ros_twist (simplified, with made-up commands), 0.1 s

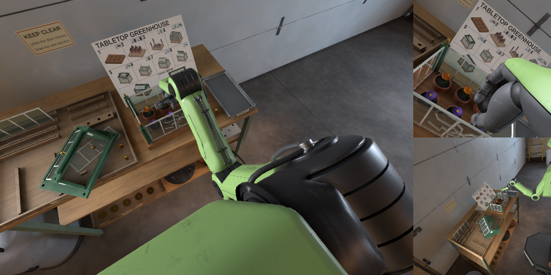R 556 -157 217, 9 -1 -100, 100 0 9, 17, tips 15 31 125, 24 63 125, 6 63 125, -10 40 66. Base. Camera 106 -34 755, 42 -25 -87, -52 -85 0

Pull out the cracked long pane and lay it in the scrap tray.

twist: {linear: {x: 0.003, y: 0.024, z: -0.122}, angular: {x: 0.00, y: 0.00, z: 0.00}}
gripper: {position: 0.017}
thumb: {thumb_x: 0.000, thumb_y: 0.000, thumb_z: 0.000}
index: {index_x: 0.000, index_y: 0.000, index_z: 0.000}
middle: {middle_x: 0.000, middle_y: 0.000, middle_z: 0.000}
ring: {ring_x: 0.000, ring_y: 0.000, ring_z: 0.000}
cmd_vel: {linear: {x: 0.000, y: 0.000}, angular: {z: 0.00}}
